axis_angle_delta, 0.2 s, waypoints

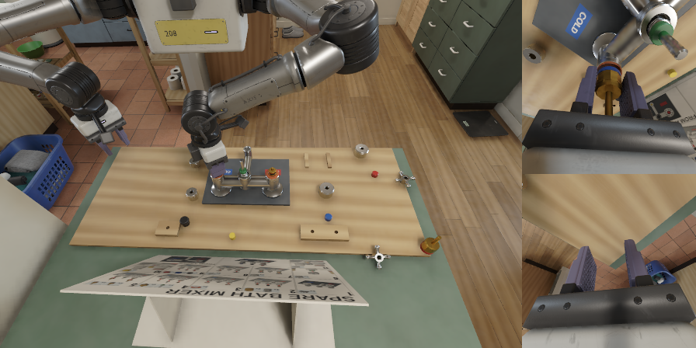R 416 -177 1019, 0 0 -100, 76 -65 0, 40. L 456 90 972, 0 0 -100, 87 50 0, 32. Base. Camera 889 252 1485, -62 -6 -78, -4 100 -5

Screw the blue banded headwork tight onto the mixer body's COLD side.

right position: 0.0 0.0 0.0; rotation: -0.01 -0.02 -1.00 0.6
left position: 0.1 0.1 0.1; rotation: -0.04 -0.04 1.00 0.9; gripper: 4.2
base: -0.1 0.0 0.0
